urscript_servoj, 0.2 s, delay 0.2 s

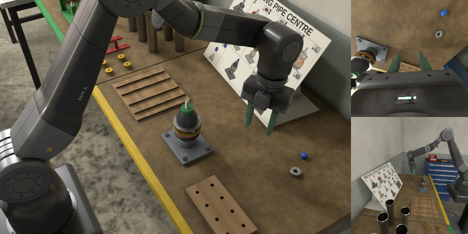R joints 3 45 68 -4 74 -31, 609 -109 133, -13 -6 -99, 49 -87 -2, 46. Torso joints 480. Base. Camera 114 -599 809, 34 64 -69, 87 -48 -2
servoj([0.0547, 0.7866, 1.1903, -0.0655, 1.2958, -0.5467])
rq_move(148)
set_torso([0.480])
set_base([0.000, 0.000, 0.0000])

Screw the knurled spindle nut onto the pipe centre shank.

servoj([0.1305, 0.8614, 1.1221, -0.0492, 1.2142, -0.7903])
set_base([0.000, 0.000, 0.0001])
